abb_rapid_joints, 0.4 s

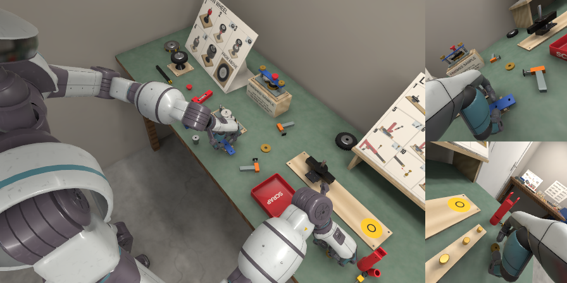R joints 25 31 -5 102 -5 -103 72, 625 -499 870, 0 -1 -100, 30 -96 1, 13, tips 24 35 133, 26 82 135, 9 54 93. L joints 50 34 -64 116 14 -86 68, 595 38 866, 0 0 -100, -100 -3 0, 8, tips 24 -36 133, 28 -76 135, 9 -54 85. Torso joints 545. Base. Camera 152 -546 1855, 33 50 -80, 84 -55 0
T_ROB_R: MoveAbsJ [25.3,31.0,-4.9,102.2,-4.5,-102.9,72.4], vmax, fine, tool0;
T_ROB_R: g_MoveTo 13.0;
T_ROB_R: Set_thumb [24.1,34.7,133.0];
T_ROB_R: Set_index [25.6,82.2,135.4];
T_ROB_R: Set_middle [8.9,53.9,92.5];
T_ROB_L: MoveAbsJ [49.6,34.0,-63.6,115.7,14.4,-85.7,67.8], vmax, fine, tool0;
T_ROB_L: g_MoveTo 8.4;
T_ROB_L: Set_thumb [24.2,-36.1,133.5];
T_ROB_L: Set_index [27.9,-76.1,135.4];
T_ROB_L: Set_middle [8.8,-53.7,85.5];
Set_torso [544.5];
Set_base [0.0,0.0,0.0];

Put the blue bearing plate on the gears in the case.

T_ROB_L: MoveAbsJ [50.4,34.3,-62.7,117.4,15.2,-87.4,67.4], vmax, fine, tool0;
T_ROB_L: g_MoveTo 0.0;
T_ROB_L: Set_thumb [26.1,-50.9,127.1];
T_ROB_L: Set_index [29.5,-62.6,128.7];
T_ROB_L: Set_middle [8.8,-53.9,79.5];
